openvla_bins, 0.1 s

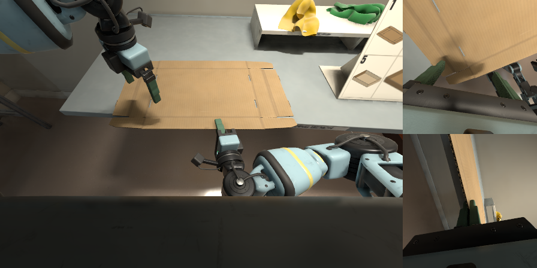R 54 -33 458, -13 -76 63, 0 -64 -77, 2. L -167 -131 403, 0 49 87, 76 56 -32, 110. Base. Head 0 60. Camera 387, 0 -50 -87

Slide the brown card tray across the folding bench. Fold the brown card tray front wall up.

128 127 127 116 128 128 0 128 128 128 128 128 128 255 128 128 128 128 128
